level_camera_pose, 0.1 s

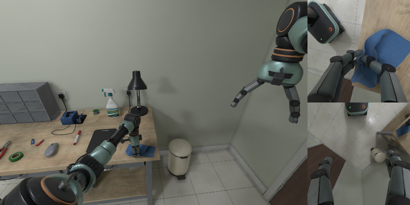R 335 222 346, 0 100 0, -78 0 62, 126, tips 0 -75 146, 12 74 147, -12 74 147. L -107 676 541, 4 98 -17, -22 18 96, 0, tips 0 13 144, 12 0 145, -12 0 145. Camera 1501, 0 50 87, 100 0 0
R584555336500600500422500562126t500500500i500500500m500500500 L473669385504598483478518596000t500500500i500500500m500500500

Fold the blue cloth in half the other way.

L472666388510597476465526590000t500497499i500503499m500503499
